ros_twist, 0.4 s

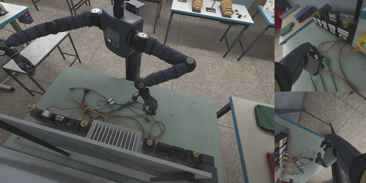R 656 -243 154, -24 91 -34, 9 -33 -94, 10, tips 18 29 107, 18 65 108, 6 43 74, -10 41 66, -22 40 59. L 329 522 79, 21 5 -98, 21 -98 0, 0, tips 19 -36 106, 18 -57 108, 6 -45 62, -10 -42 56, -22 -41 51. Base. Camera 684 677 862, -46 -34 -82, -65 76 5

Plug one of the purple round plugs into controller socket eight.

right_twist: {linear: {x: 0.000, y: 0.000, z: 0.000}, angular: {x: 0.00, y: 0.00, z: 0.00}}
right_gripper: {position: 0.011}
right_thumb: {thumb_x: 0.000, thumb_y: 0.000, thumb_z: 0.000}
right_index: {index_x: 0.000, index_y: 0.000, index_z: 0.000}
right_middle: {middle_x: 0.000, middle_y: 0.000, middle_z: 0.000}
right_ring: {ring_x: 0.000, ring_y: 0.000, ring_z: 0.000}
right_little: {little_x: 0.000, little_y: 0.000, little_z: 0.000}
left_twist: {linear: {x: 0.094, y: -0.112, z: -0.005}, angular: {x: 0.01, y: 0.03, z: 0.12}}
left_gripper: {position: 0.000}
left_thumb: {thumb_x: 0.000, thumb_y: 0.000, thumb_z: 0.000}
left_index: {index_x: 0.000, index_y: 0.000, index_z: 0.000}
left_middle: {middle_x: 0.000, middle_y: 0.000, middle_z: 0.000}
left_ring: {ring_x: 0.000, ring_y: 0.000, ring_z: 0.000}
left_little: {little_x: 0.000, little_y: 0.000, little_z: 0.000}
cmd_vel: {linear: {x: 0.000, y: 0.000}, angular: {z: 0.000}}
